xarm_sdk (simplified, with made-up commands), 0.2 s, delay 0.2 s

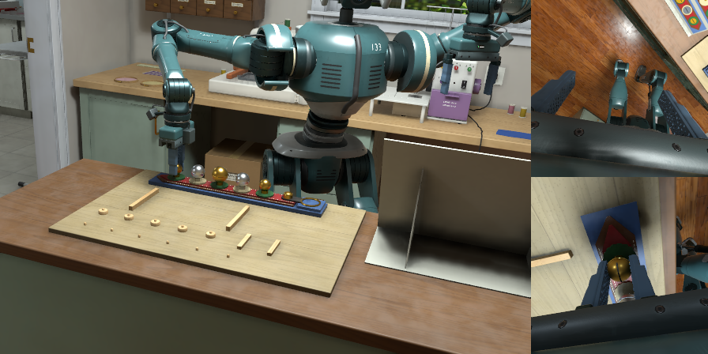R 168 -484 58, 0 0 -100, -85 53 0, 26. L 364 204 322, 0 0 -100, 0 -100 0, 110. Base. Camera 1588 -613 581, -90 24 -35, 23 97 6
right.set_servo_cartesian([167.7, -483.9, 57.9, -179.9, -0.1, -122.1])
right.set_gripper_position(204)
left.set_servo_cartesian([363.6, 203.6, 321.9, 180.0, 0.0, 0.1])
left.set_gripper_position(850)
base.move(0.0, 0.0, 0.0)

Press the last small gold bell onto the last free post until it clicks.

right.set_servo_cartesian([166.7, -483.9, 57.9, -179.8, -0.1, -122.2])
right.set_gripper_position(304)
left.set_servo_cartesian([363.6, 203.7, 321.9, 180.0, 0.0, 0.1])
base.move(-0.2, 0.1, 0.0)
